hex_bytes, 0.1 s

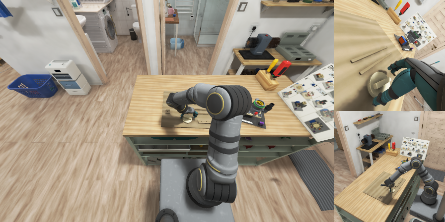R 138 629 430, 0 100 0, 99 0 13, 74, tips 12 -4 105, 20 83 106, 5 83 105. Base. Head 0 53. Camera 675, 0 80 60, 100 0 0

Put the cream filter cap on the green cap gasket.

801801849800800800162800800800800800800800800800800800800800800
